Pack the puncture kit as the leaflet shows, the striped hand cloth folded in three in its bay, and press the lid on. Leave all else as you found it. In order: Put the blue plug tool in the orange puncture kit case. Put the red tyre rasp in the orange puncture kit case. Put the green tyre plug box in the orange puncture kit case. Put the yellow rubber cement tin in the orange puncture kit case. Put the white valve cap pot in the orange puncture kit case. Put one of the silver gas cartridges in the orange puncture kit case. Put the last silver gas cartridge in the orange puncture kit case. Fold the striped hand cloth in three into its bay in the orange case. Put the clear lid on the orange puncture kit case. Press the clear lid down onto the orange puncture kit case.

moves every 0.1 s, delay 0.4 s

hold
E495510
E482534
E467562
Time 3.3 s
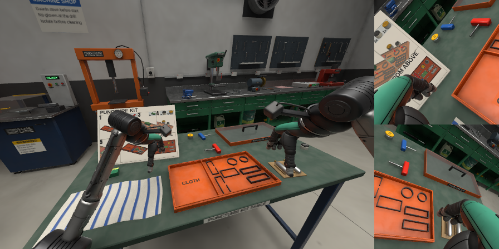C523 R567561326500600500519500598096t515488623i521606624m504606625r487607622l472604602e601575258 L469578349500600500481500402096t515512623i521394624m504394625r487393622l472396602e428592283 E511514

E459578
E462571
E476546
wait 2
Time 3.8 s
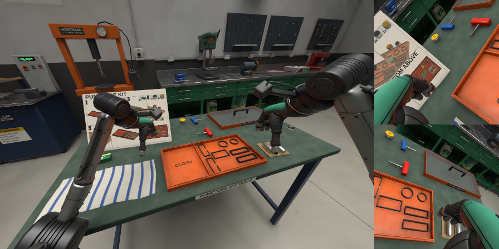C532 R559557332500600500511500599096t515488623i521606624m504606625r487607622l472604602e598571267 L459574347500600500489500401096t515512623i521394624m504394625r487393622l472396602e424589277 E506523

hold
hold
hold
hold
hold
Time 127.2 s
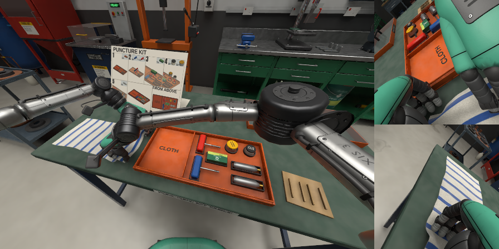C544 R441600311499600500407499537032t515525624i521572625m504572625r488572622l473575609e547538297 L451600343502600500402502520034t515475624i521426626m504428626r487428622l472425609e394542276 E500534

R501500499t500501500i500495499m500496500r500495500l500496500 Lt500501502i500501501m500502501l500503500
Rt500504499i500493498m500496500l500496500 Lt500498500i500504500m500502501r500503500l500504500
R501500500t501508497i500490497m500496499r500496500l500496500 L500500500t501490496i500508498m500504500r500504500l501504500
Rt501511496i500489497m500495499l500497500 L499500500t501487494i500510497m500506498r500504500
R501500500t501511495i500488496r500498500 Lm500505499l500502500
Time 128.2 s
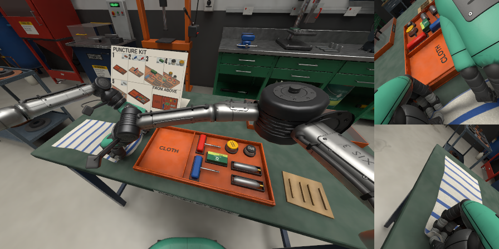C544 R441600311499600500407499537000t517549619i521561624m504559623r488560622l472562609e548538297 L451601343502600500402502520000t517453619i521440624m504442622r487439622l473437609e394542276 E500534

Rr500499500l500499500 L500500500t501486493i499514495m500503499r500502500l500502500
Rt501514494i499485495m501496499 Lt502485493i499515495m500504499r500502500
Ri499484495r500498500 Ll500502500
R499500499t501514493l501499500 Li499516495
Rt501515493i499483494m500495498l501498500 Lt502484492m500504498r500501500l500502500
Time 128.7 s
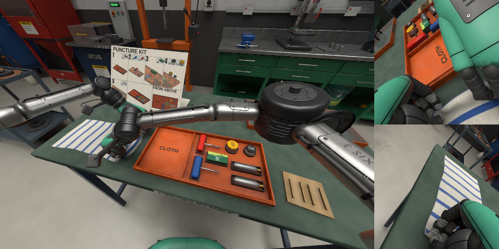C544 R441600311499600500407500537000t517548619i521561625m504557623r488557622l472559609e548537297 L451600343501600500402501520000t517452620i521439625m504443623r487442622l472440609e394542276 E500534

R500497500i499483494r500499499 L500497500i499517494r500502500
R500494500t501516492m500495498 L500493500t502483491m501504498
R500490499i500482494r500499500 L500490499
R500487498m501494498l500499500 L500488499
R500483499i499482493r500499500 L501484500
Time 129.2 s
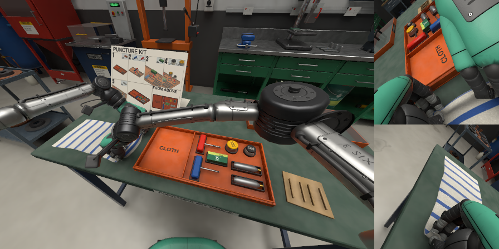C544 R441600311499600500407500537000t517549620i521561626m504557624r488555622l473557609e548537297 L451600343501600500402501520000t517452620i521440625m504445624r487445622l472443609e394542276 E500534

R501481500t501517492i498482493e502488500 L501482501
R501486499r500499500 L501487501
hold
Rt501517491i499481493m500494497r500499500l500499500
hold
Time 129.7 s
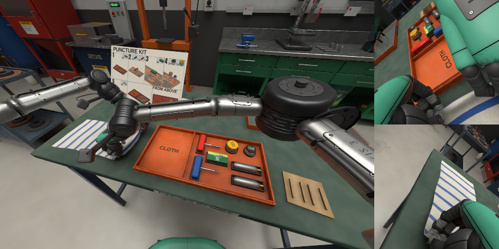C544 R441593310499600500407499537000t518549620i522561626m505556624r488554622l473556609e548535297 L451594343502600500402501520000t517452620i521440625m505445624r487446622l472444609e394540276 E500534

hold
R501484500r500499500 L500484500
R502468501500499500500 L500467501e500486501
R502453503 L500452501500499500500e500480501
R501446503500499500500 L500446501e502480502
R500442503500499500500 L500443502e505480503
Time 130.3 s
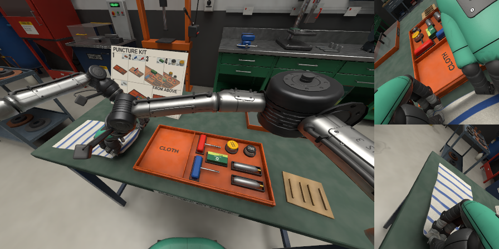C544 R441591310500600500407500537000t518549621i522561626m504556624r488553622l473554609e549533297 L451591343501600500402501520000t517452620i521440625m505445624r487446622l472444609e394539276 E500534

R500442501500499500500 L500443503500499500500e508479506
R500443501500499500500 L499443504e510479506
R501446501 L499444503499499500500e512478506
R501447501500499500500 L500445504499499501500
R501449501e495464487 L501449504500499501500
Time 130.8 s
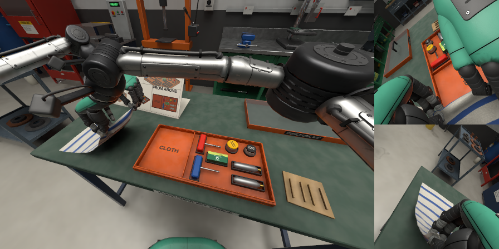C544 R442563312499600500407499536000t518549621i522561626m504556624r488553622l473554609e550523296 L451564344502600500402502519000t517452620i521440625m505445624r487446622l472444609e395530277 E500534

R501451502500499500500e496454481 L501452503
R502453502e493458480 L500455501500499500500
R501456502e491470482 L500457500
R501457502e489475483 L501458500
R505462500500499500500e495479485 L506462500
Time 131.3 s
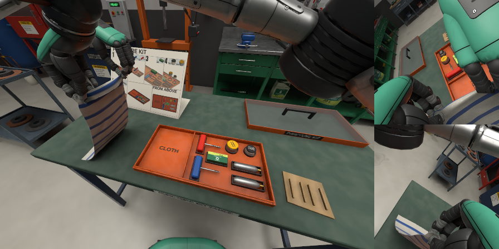C544 R442535313499600500406499534000t518549621i522561626m504556624r488553622l473554609e547509292 L450535346501600499401501517000t517452620i521440625m505445624r487446622l472444609e402518280 E500534

R512468498 L513467498
R520479496 L520478496
R524489494 L525488496
R524495494 L524494495
R523498494 L522498494
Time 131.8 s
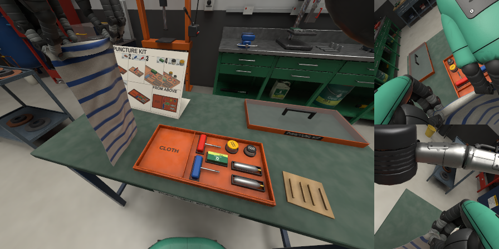C544 R444513313499600500406499533000t518549621i522561626m504556624r488553622l473554609e544492283 L452513346502600499401502516000t517452620i521440625m505445624r487446622l472444609e413507284 E500534

R522500494 L522500493
R521501494 L522501494
R519505494 L520506495
R516510495 L516512497
R509515497 L508516498e490506497
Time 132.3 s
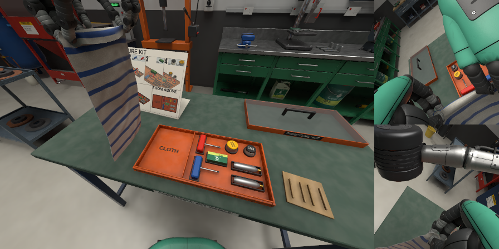C544 R456509310499600500406499533000t518549621i522561626m504556624r488553622l473554609e554490282 L464509343501600499401501516000t517452620i521440625m505445624r487446622l472444609e418503285 E500534

R503516499 L502516499
R500510500 L499510500
R499503500 L499503500
hold
hold
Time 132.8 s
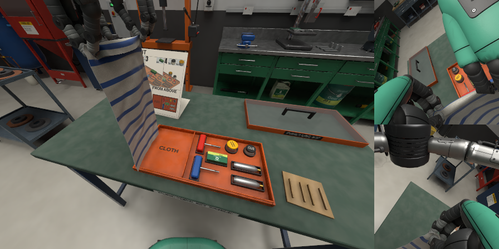C544 R464513308499600500406499533000t518549621i522561626m504556624r488553622l473554609e565491283 L472514341501600499401501516000t517452620i521440625m505444624r487446622l472444609e416505285 E500534

hold
hold
hold
hold
hold
